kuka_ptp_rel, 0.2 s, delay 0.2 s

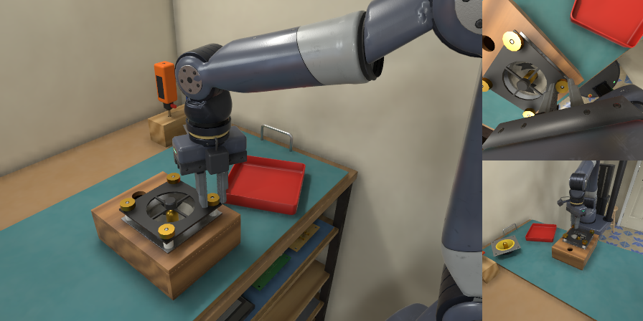R joints -16 22 85 0 74 -144, 464 120 125, 0 0 -100, -34 -94 0, 23. Torso joints 430. Camera 67 421 511, 62 -58 -53, -68 -73 0

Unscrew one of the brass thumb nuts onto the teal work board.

PTP_REL {A1 0.03, A2 -0.04, A3 0.03, A4 -0.03, A5 0.03, A6 -4.71}
GRIP(38.1)
